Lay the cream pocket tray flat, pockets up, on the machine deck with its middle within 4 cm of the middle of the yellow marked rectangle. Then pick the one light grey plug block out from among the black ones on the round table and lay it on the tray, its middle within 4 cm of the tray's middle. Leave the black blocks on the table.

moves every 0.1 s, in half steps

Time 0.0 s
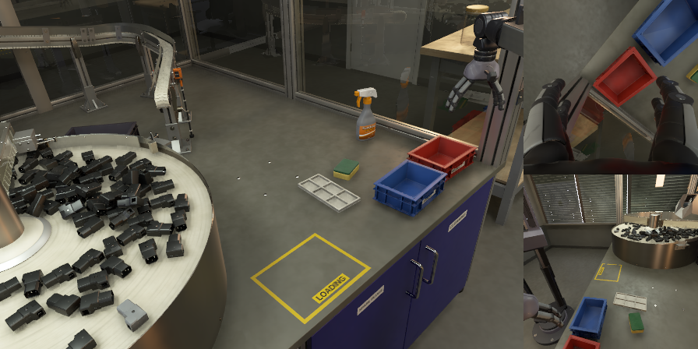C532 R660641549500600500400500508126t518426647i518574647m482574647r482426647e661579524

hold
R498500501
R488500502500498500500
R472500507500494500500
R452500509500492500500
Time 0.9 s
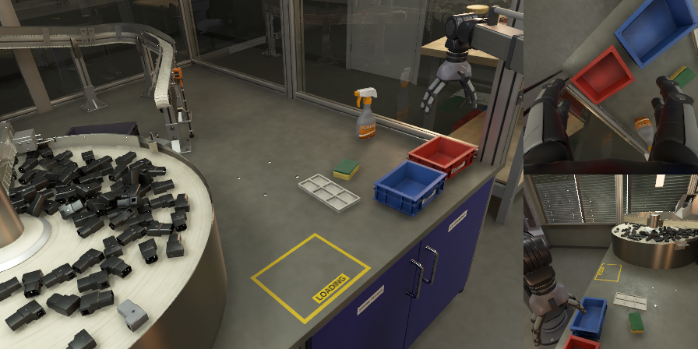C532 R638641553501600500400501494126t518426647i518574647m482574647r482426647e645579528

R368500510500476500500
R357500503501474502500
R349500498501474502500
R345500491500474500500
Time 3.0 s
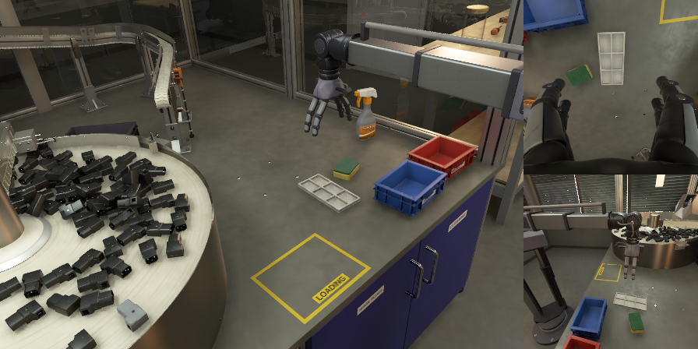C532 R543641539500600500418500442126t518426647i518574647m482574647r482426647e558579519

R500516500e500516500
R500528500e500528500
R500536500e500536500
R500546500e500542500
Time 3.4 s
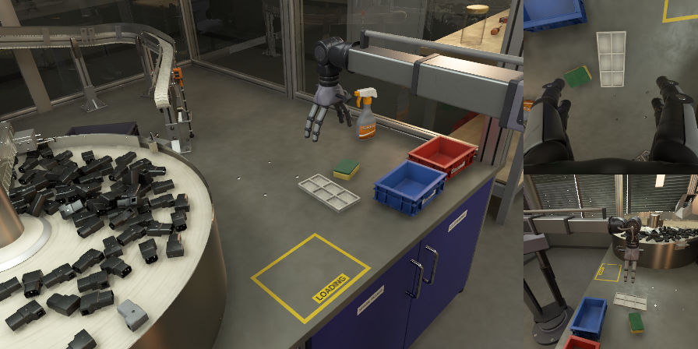C532 R543647539500600500418500442126t518426647i518574647m482574647r482426647e558584519

R500554500e500544500
R500562500e500546500
R500558500e500546500
R500560500e500546500
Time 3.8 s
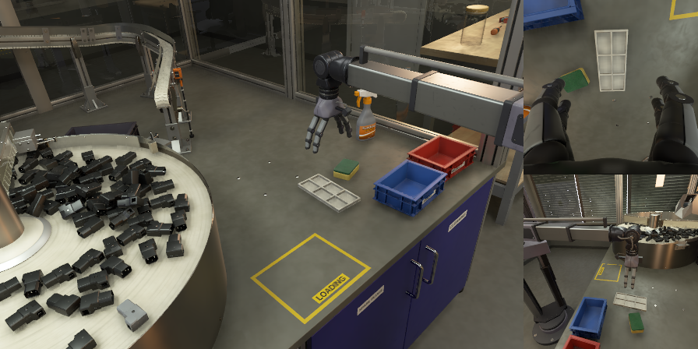C532 R543657539500600500418500442126t518426647i518574647m482574647r482426647e558594519

R500558500e500546500
R500562500e500546500
R500560500e500544500
R500560500e500546500
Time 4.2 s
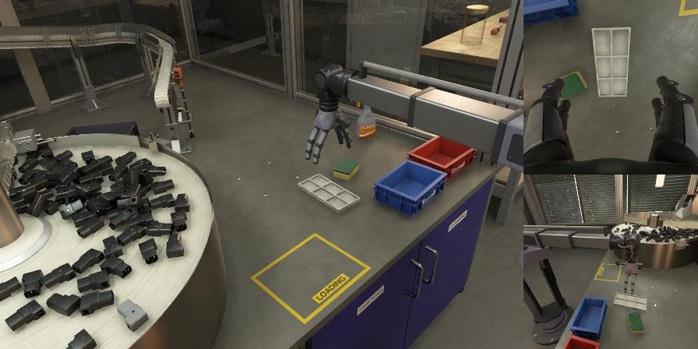C532 R543667539500600500418500442126t518426647i518574647m482574647r482426647e558604519

R500558500e500546500
R500558500e500546500
R500560500e500546500
R500558500e500546500
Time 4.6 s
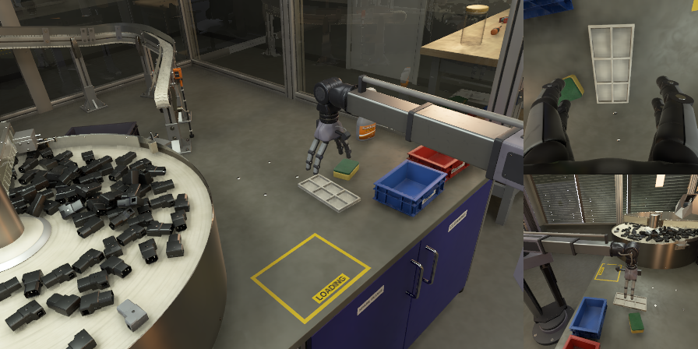C532 R543677539500600500418500442126t518426647i518574647m482574647r482426647e558614519

R500558500e500546500
R500558500e500544500
R500558500e500546500
R500558500e500546500
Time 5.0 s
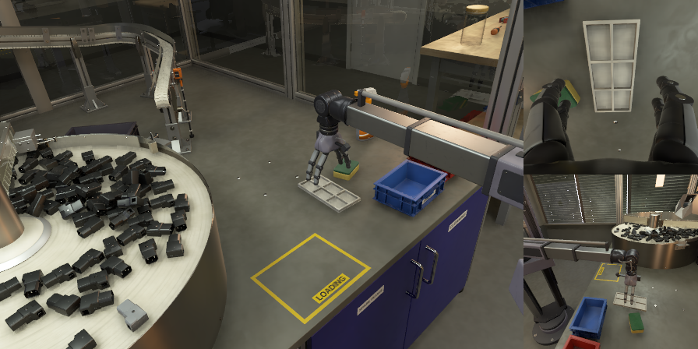C532 R543687539500600500418500442126t518426647i518574647m482574647r482426647e558624519

R500556500e500546500
R500550500e500544500
R500540500e500540500
R500524500e500524500
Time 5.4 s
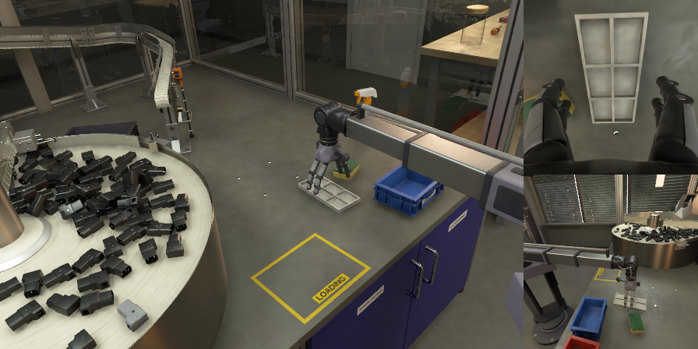C532 R543696539500600500418500442126t518426647i518574647m482574647r482426647e558634519

R500510500e501510502
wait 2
R500500500
R500508500e500508500
R500524500e500524500
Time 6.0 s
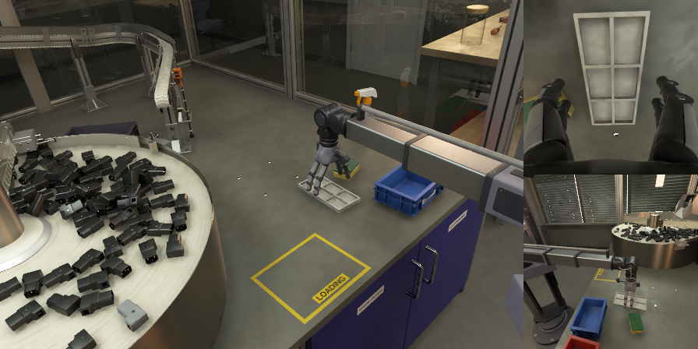C532 R543697539500600500418500442126t518426647i518574647m482574647r482426647e558635519

R500540500e500538500
R500544500e500544500
R500536500e500536500
R500518500e500518500
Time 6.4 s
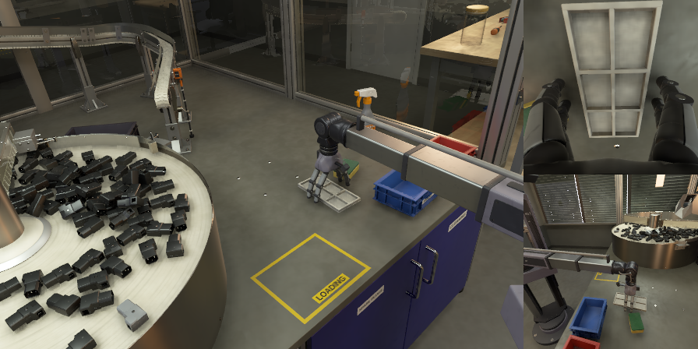C532 R543705539500600500418500442126t518426647i518574647m482574647r482426647e558643519

hold
hold
Rt500502500i500498500m500498500r500502500
Rt500508500i500492500m500492500r500508500
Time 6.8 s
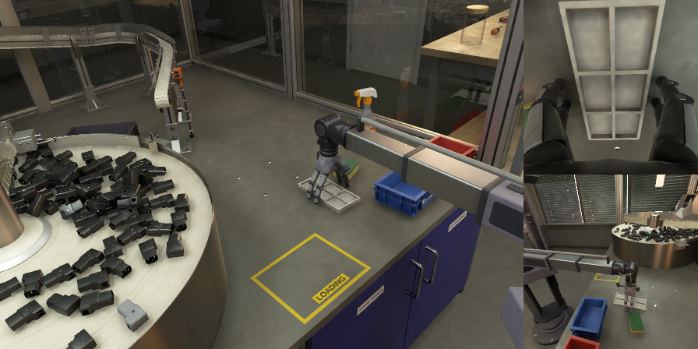C532 R543705539500600500418500442126t518428647i518572647m482572647r482428647e558644519

Rt500512500i500488500m500488500r500512500
Rt500511500i500489500m500489500r500511500
Rt500508500i500489500m500489500r500511500
Rt500505500i500490500m500490500r500510500
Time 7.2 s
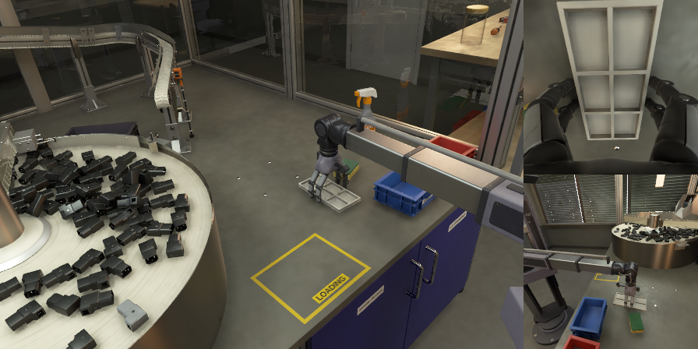C532 R543705539500600500418500442101t518442647i518559647m482559647r482443647e558644519

Rt500505500i500495500m500495500r500504500
Rt500502500i500499500m500499500r500500499
Rt500499501i500491501m500491501r500509501
Rt500505501i500482501m500482501r500518501
Rt500511502i500476501m500475501r500524501
Rm500478501
Rt500511501r500525500
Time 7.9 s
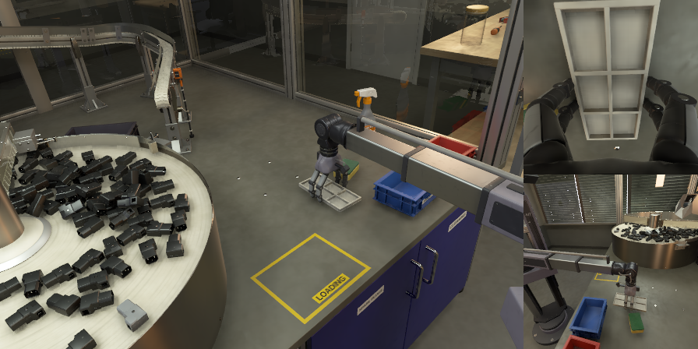C532 R543705539500600500418500442097t518443648i518556647m482556647r482443647e558644519

Ri500479501
hold
R500492500e500492500
R500478500e500476500
R500460500e500462500
R500448500e500454500
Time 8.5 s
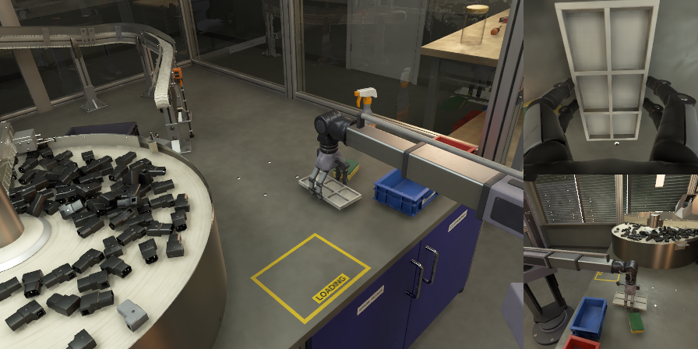C532 R543701539500600500418500442097t518443648i518555647m482556647r482443647e558640519

R500446500e500452500
R500456500e500456500
R500472500e500472500
hold
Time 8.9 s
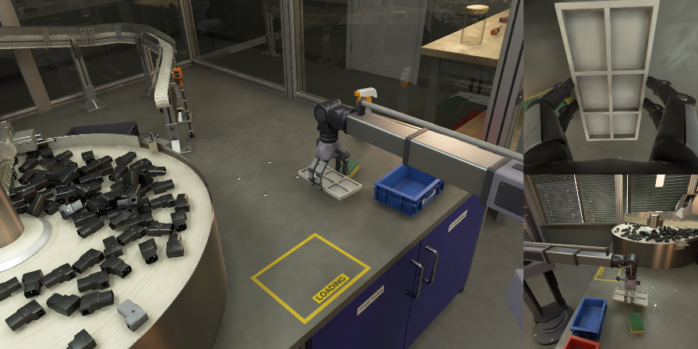C532 R543692539500600500418500442097t518443648i518555647m482556647r482443647e558631519

hold
hold
hold
hold
R498500497
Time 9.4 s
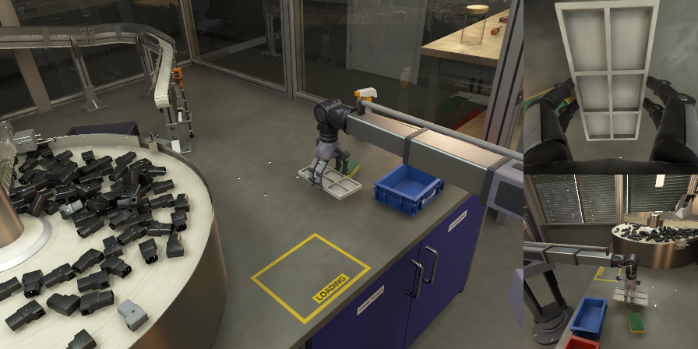C532 R543692539500600500418500442097t518443648i518555647m482556647r482443647e558631519

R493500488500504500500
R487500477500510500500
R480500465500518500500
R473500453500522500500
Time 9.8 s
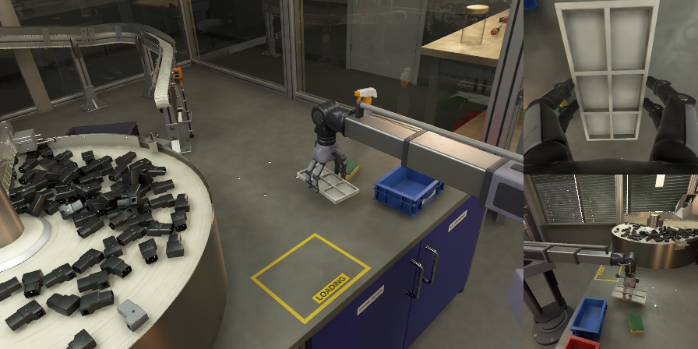C532 R540692533500600500413500450097t518443648i518555647m482556647r482443647e556631515

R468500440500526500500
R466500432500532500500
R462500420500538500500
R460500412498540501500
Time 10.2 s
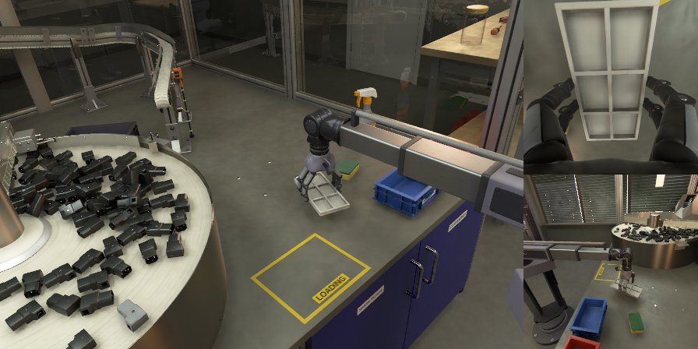C532 R532692518500600500404501472097t518443648i518555647m482556647r482443647e550631502

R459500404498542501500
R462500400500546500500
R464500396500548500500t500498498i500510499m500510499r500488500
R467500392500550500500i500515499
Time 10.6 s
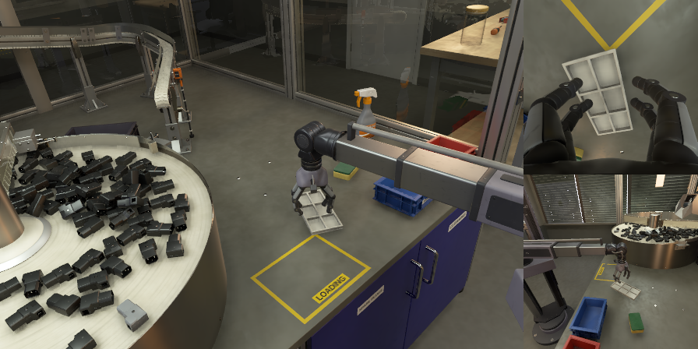C532 R524692497500600500400500506076t518451647i518543648m482543648r482458647e543631482

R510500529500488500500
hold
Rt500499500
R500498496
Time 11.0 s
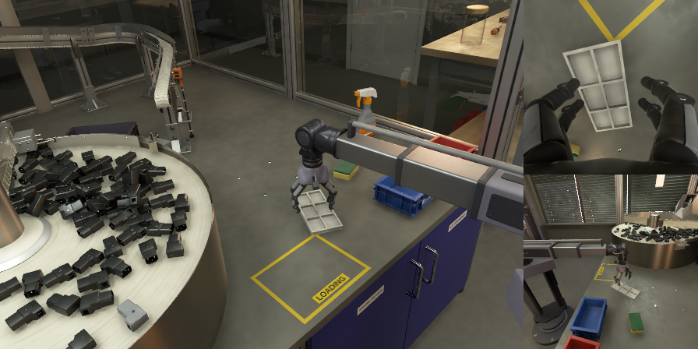C532 R526692503500600500400500496087t518448646i518551647m482551647r482448647e544631486

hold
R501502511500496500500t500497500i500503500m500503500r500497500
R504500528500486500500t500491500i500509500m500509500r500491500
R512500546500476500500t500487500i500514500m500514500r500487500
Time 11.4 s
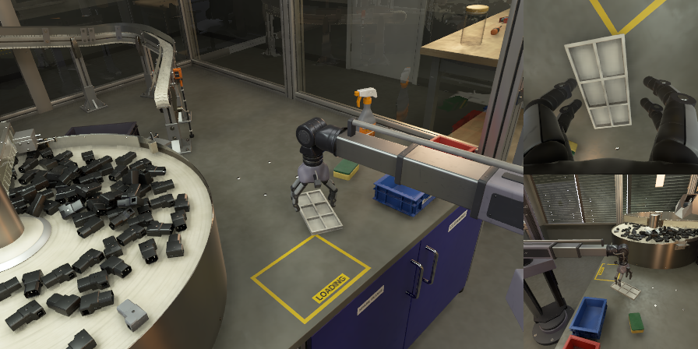C532 R527692507500600500401500490099t518442647i518557647m482557647r482442647e544631488

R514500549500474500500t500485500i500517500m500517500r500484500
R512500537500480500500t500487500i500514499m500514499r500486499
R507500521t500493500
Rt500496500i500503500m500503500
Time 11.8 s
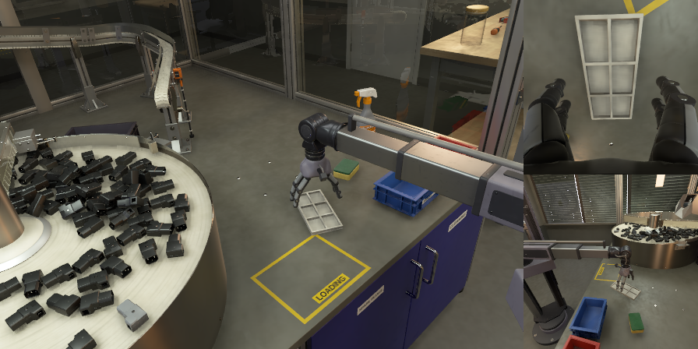C532 R529692513500600500402500478126t518427647i518574646m482574646r482426646e546631495

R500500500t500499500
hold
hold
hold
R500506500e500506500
